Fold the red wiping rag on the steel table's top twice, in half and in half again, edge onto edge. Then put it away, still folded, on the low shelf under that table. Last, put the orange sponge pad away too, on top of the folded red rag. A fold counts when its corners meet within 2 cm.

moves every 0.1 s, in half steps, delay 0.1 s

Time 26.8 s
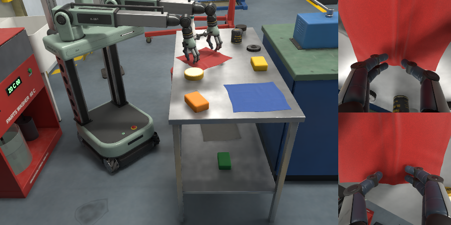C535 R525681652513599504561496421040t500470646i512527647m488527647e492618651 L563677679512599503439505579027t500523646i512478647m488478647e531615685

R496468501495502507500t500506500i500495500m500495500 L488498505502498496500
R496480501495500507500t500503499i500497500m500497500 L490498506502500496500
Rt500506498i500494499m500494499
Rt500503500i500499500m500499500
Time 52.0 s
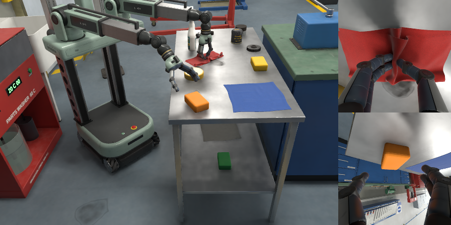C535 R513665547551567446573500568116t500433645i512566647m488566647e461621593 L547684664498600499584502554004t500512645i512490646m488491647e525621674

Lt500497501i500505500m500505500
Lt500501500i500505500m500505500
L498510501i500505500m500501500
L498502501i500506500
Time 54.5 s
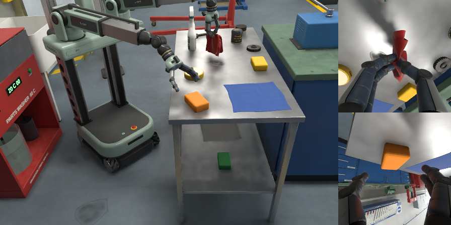C535 R513665547551567446573500568116t500433645i512566647m488566647e461621593 L560651673508600505584491554000t500510645i512496646m488496646e531593678

hold
L500496500502500499500
hold
hold
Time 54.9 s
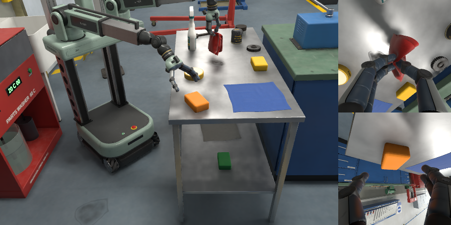C535 R513665547551567446573500568116t500433645i512566647m488566647e461621593 L560651673509599505584490554000t500510645i512496646m488496646e532593678

hold
hold
hold
hold
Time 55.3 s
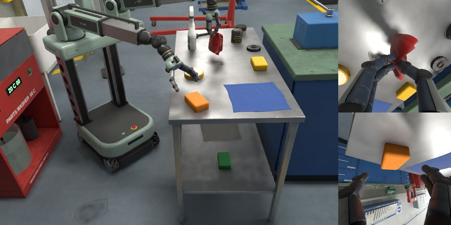C535 R513665547551567446573500568116t500433645i512566646m488566647e461621593 L560651673509599505584490554000t500510645i512496646m488496646e531593678

hold
hold
L500504500500500497500
L500512500502500496500
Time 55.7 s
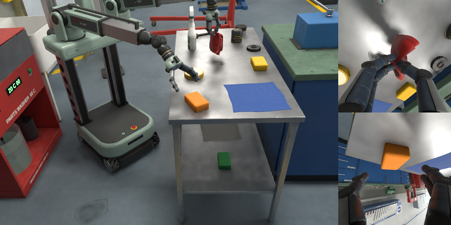C535 R513665547551567446573500568116t500433645i512566647m488566647e461621593 L561651673509599505584489554000t500510645i512496646m488496646e531593678

L488524492503500495500
L473530484
L460532474
L449530467
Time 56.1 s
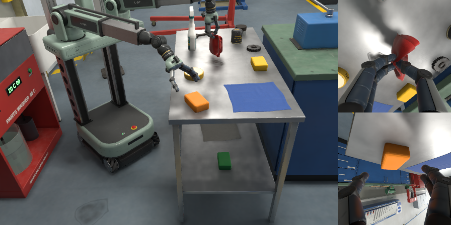C535 R513665547551567446573500568116t500433645i512566646m488566647e461621593 L557656671511599507583487554000t500510645i512496646m488496646e527597676

L443528464
L442530463
L441536461
L442542463
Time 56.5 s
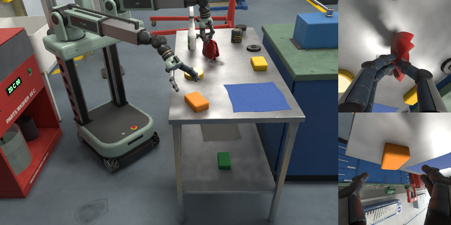C535 R513665547551567446573500568116t500433645i512566646m488566647e461621593 L547662665511599507583487554000t500510645i512496646m488496646e519601671

L443548464
L445552466
L445556466
L448556466
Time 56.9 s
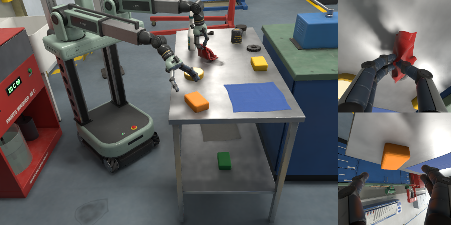C535 R513665547551567446573500568116t500433645i512566647m488566647e461621593 L540669660511599507583487554000t500510645i512496646m488496646e511608667

L452554468
L457548471
L461544475
L466538479m500506497
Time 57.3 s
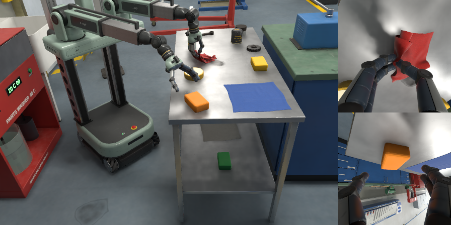C535 R513665547551567446573500568116t500433645i512566647m488566647e461621593 L533678655511599507583487554000t500510645i512496646m488496646e504615664

L477524485t500498499i500499499m500499499
L488512492t500510500i500486500m500486500
Lt500519500i500479500m500478500
Lt500519501i500478501m500478501
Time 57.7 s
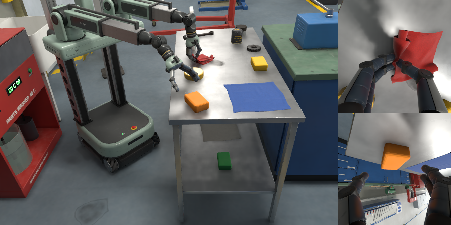C535 R513665547551567446573500568116t500433645i512566647m488566647e461621593 L530681653511599507583487554015t500518645i512486646m488486646e502618662

hold
hold
Li500497500
hold
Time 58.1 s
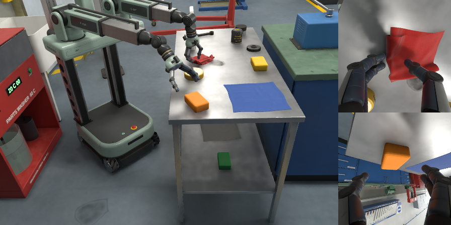C535 R513665547551567446573500568116t500433645i512566647m488566647e461621593 L530681653511599507583487554042t500530646i512471647m488471647e502618662

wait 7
L498492501498500501500
L500464503495500507500
L502432506492500512500
L504410517489500517500
L505406525487500519500
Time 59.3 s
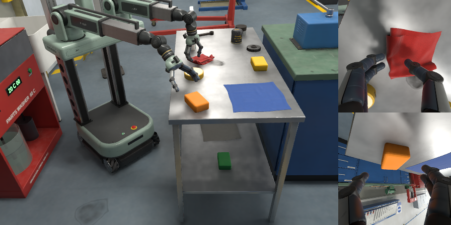C535 R513665547551567446573500568116t500433645i512566647m488566647e461621593 L530675654507600504584492554042t500530646i512471647m488471647e505611665

L504430523492500515500
L502458514
L500482506498500504500
hold
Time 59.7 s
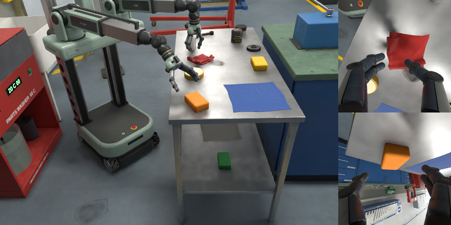C535 R513665547551567446573500568116t500433645i512566647m488566647e461621593 L530665657500600499584500554042t500530646i512471647m488471647e508604669

hold
L500498500
hold
hold
hold
L500500500
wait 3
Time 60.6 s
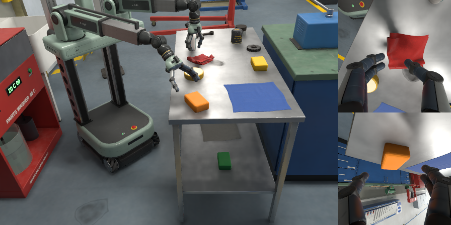C535 R513665547551567446573500568116t500433645i512566647m488566647e461621593 L531665657499600499584501554042t500530646i512471647m488471647e509604669

L499524496
L499548493500498500500
L498568491
L498574491500496500500
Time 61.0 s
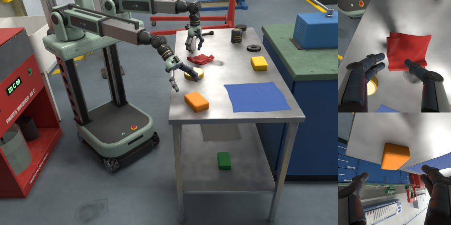C535 R513665547551567446573500568116t500433645i512566647m488566647e461621593 L531671656499600499584501555042t500530646i512471647m488471647e509609668

L496572493
L498564494
L499550498
L500538500
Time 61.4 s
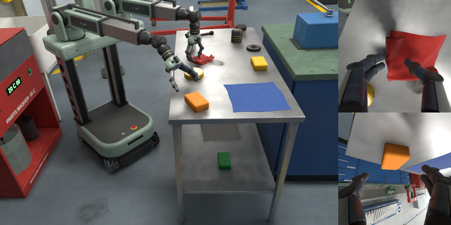C535 R513665547551567446573500568116t500433645i512566647m488566647e461621593 L530682655499600499583501556042t500530646i512471647m488471647e509618667

L500524500
hold
hold
hold
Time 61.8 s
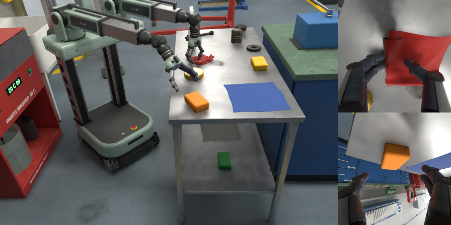C535 R513665547551567446573500568116t500433645i512566647m488566647e461621593 L530684655500600499583500556041t500530645i512471647m488471647e509620667

Lt500496501i500506500m500505500
hold
Lt500496500i500506500m500505500
Lt500495500i500506500m500505500
Lt500495500i500506500m500505500
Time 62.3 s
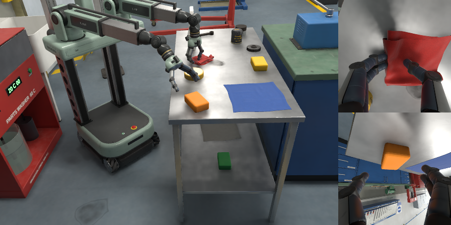C535 R513665547551567446573500568116t500433645i512566647m488566647e461621593 L531684655500600500583500556033t500527645i512477647m488476647e509620667

Lt500495500i500506500m500505500
Lt500495500i500506500m500505500
Lt500496500i500506500m500505500
Lt500496501i500506500m500505500
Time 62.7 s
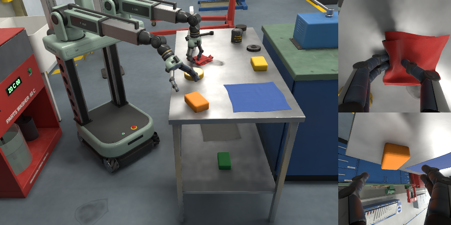C535 R513665547551567446573500568116t500433645i512566647m488566647e461621593 L531684655500600499583500556020t500521645i512484647m488482647e509620667

Lt500496501i500506500m500505500
Lt500496501i500506500m500506500
Lt500495500i500507499m500506500
Lt500495500i500507499m500506500
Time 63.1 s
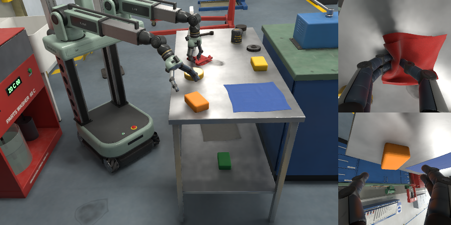C535 R513665547551567446573500568116t500433645i512566647m488566647e461621593 L531684655500600499583500556010t500516646i512490647m488488647e509620667

Lt500495500i500507499m500506499
Lt500501500m500506499
Lt500501500i500507499m500507499
hold
Lm500506499
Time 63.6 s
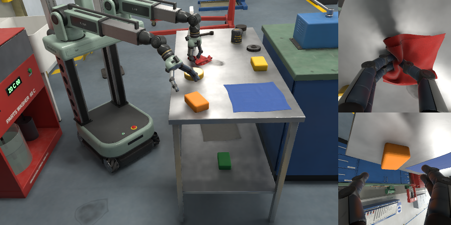C535 R513665547551567446573500568116t500433645i512566647m488566647e461621593 L530684655500600499583501556004t500516645i512496648m488494647e509620667

Li500503499m500504499
Lt500496499i500505498m500504498
Lt500492497i500508496m500507497
Lt500489496i500510495m500509496
Lm500508496
Lt500491497
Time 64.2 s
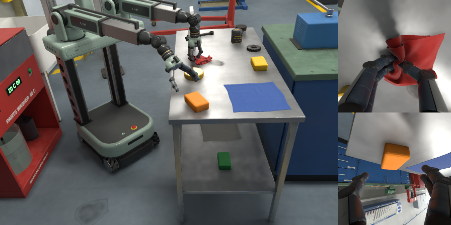C535 R513665547551567446573500568116t500433645i512566647m488566647e461621593 L531684655500600499583501556001t500515645i512497647m488496646e509620667

hold
hold
hold
hold
hold
L499506498
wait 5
L497508500
hold
hold
L500502500
L501468502
L501430502
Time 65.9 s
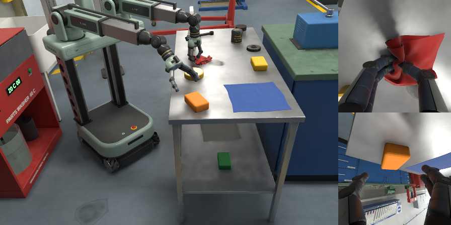C535 R513665547551567446573500568116t500433645i512566647m488566647e461621593 L530684655500600499583501556000t500514645i512497647m488496646e509620667

L493398495
L481386487
L466386479
L456392472
